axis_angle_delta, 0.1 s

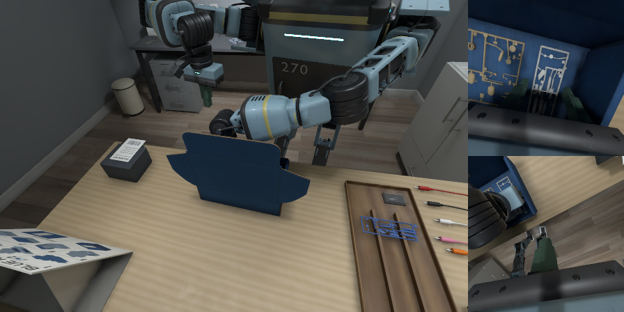R 378 -239 232, 0 0 -100, 0 -100 0, 0. L 478 -132 17, 15 3 -99, 21 -98 0, 63. Base. Camera 877 153 602, -61 -38 -70, -48 88 -7

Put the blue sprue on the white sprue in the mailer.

right gripper: 0.0
left position: 0.0 0.0 0.3
base: 0.0 0.0 0.0
